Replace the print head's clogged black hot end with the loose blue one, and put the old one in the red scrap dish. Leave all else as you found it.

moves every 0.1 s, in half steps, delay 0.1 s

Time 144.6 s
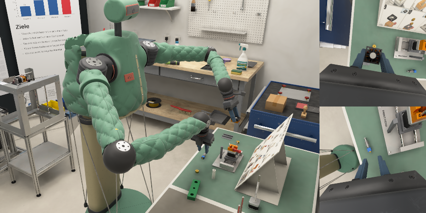C524 R556706572516595528585501447031e460644466 L611689627534590475441500419041e585624766

R500528518503486497500
R497534505503488497500
R497524500
hold
R499498499499498499500
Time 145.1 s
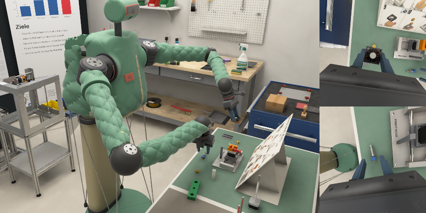C524 R557714579514594532590501457040e464649470 L611689627534590475441500419041e585624766

hold
R497498500500500500500
hold
hold
hold
R496496498
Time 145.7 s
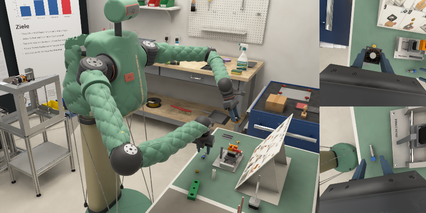C524 R558714579514594532591500458040e464649470 L611689627534590475441500419041e585624766

hold
R497498497
hold
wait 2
R497512500501502499500
R497526500
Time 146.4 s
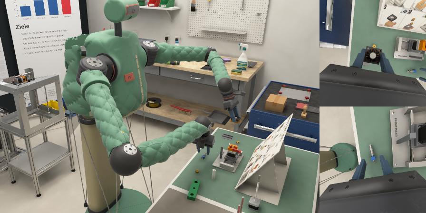C524 R558714578515594532591500458040e464649469 L611689627534590475441500419041e585624766

R497530500
R497524500
R497522500
R497520500
R497512500
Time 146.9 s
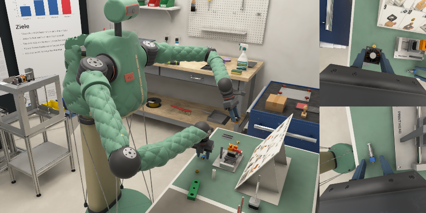C524 R558722578515593532590500457040e462653470 L611689627534590475441500419041e585624766

hold
hold
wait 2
R497496500500502500495
hold
R497498500
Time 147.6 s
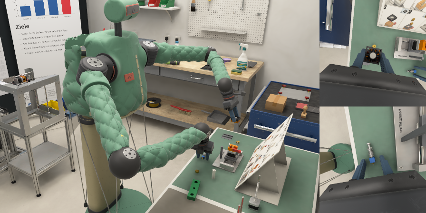C524 R558723578515593532590500456040e462654471 L611689627534590475441500419041e585624766

R497498500500500500495
R497498500
R497498500500500500495
hold
R497498500500500500495
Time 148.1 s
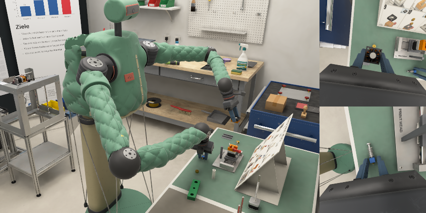C524 R557723578515594532590500456025e462654471 L611689627534590475441500419041e585624766

hold
R497496500499500499495
hold
R497498500500498500495
hold
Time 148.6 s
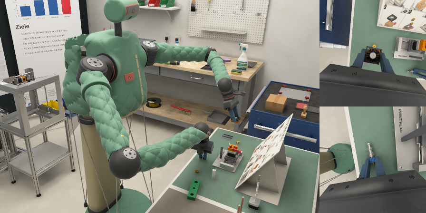C524 R557723578515594532590500456014e462654471 L611689627534590475441500419041e585624766

R499498499500500500495
hold
hold
R497498500
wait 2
R497476500500502500500
R499452499500508500500e510478496
R503440497497530505500e517476498
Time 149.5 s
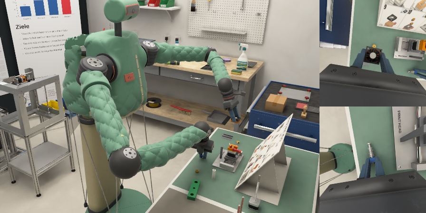C524 R558720578515594531590500455014e463653471 L611689627534590475441500419041e585624766

R507440496494556511500e527484506
R516440497491576511500e536490513
R526436496491588508500e546494521
R540434499491596505500e561496529
R551440500493600501500
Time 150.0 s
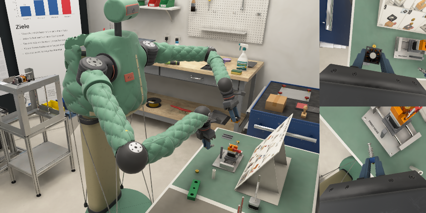C524 R563704577522597513546502411014e469648472 L611689627534590475441500419041e585624766

R558444499495598494500
R561446499495598488500
R551456500496588487500
R538470501498570486500
R524492500499544490500
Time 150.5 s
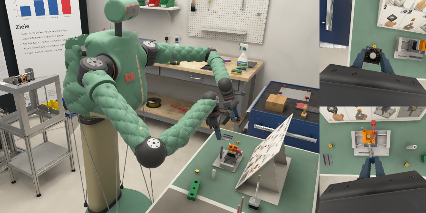C524 R578691577529595487463499407014e486650483 L611689627534590475441500419041e585624766

R513514499500522494500e517512519
R504530499500508497500
R501536499499502499500
R499526501
R497510500
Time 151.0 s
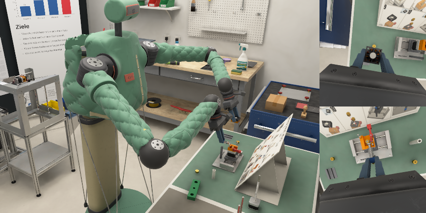C524 R581697577530594482449500414014e489654487 L611689627534590475441500419041e586624766

hold
hold
hold
R497496500
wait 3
R496502498
R496508498
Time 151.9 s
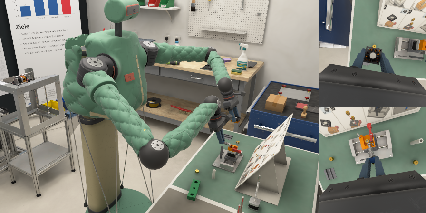C524 R581698577530594482449500414014e489655487 L611689627534590475441500419041e585624766

R496508498
R496504498
hold
R499500499
R500498497
R500500497
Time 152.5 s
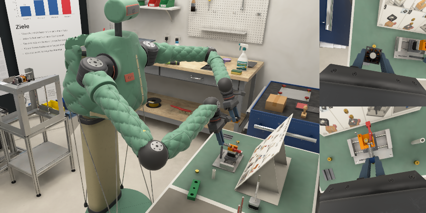C524 R581700577530594482449500414014e488656487 L611689627534590475441500419041e585624766

hold
R499502499
R497500500
hold
hold
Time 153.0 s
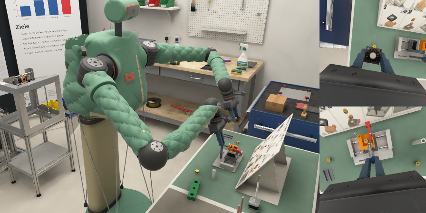C524 R581701577530594482449500414014e488656487 L611689627534590475441500419041e585624766

hold
R497500500
R497502500
R496504501
R496504501
R496502501
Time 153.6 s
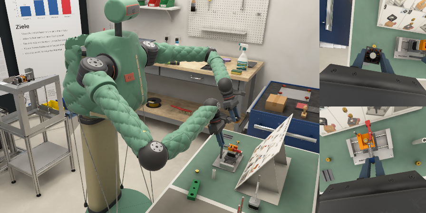C524 R581702577530594482449500414014e488657487 L611689627534590475441500419041e585624766

R496500501
hold
hold
hold
R496498498500500500516
hold
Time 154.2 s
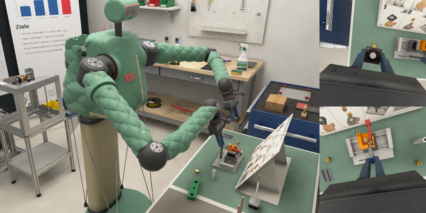C524 R581702577530594482449500414014e488657487 L611689627534590475441500419041e585624766

hold
hold
R497484500
R496460498
R492452494497488503500
